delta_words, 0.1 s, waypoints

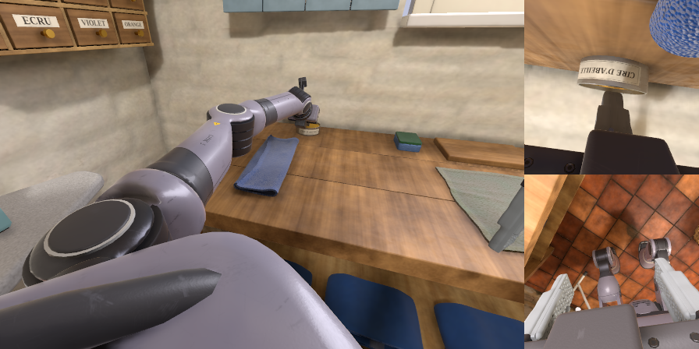R 271 178 125, 0 100 0, 45 0 -89, 94. L 162 274 827, 31 54 78, -92 -2 38, 0. Camera 327, 0 52 86, 100 0 0

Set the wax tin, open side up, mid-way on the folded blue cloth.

R right 0 L down 4 tipaway 1
